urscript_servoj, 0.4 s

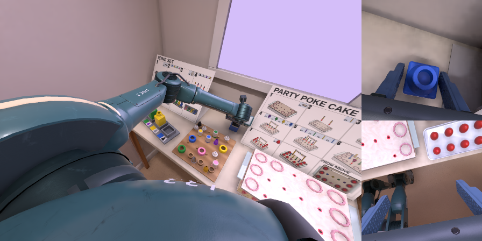R joints 98 87 -72 127 -73 110 -137, 300 -361 293, 0 0 -100, 0 -100 0, 110. L joints 79 18 -104 75 -138 59 -97, 639 87 61, 64 6 -77, 9 -100 0, 57. Torso joints 405. Base. Head 38 46. Camera 93 50 534, 55 43 -72, 62 -79 0
servoj([1.7086, 1.5207, -1.2509, 2.2183, -1.2767, 1.9265, -2.3894]) # right
rq_move(0) # right
servoj([1.3875, 0.3197, -1.8158, 1.3150, -2.4105, 1.0296, -1.6865]) # left
rq_move(123) # left
set_torso([0.405])
set_base([0.000, 0.000, 0.0000])
set_head([0.6638, 0.8043])

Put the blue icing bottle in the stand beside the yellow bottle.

servoj([1.3862, 0.3185, -1.8162, 1.3134, -2.4119, 1.0282, -1.6864]) # left
rq_move(169) # left
set_head([0.6616, 0.8040])
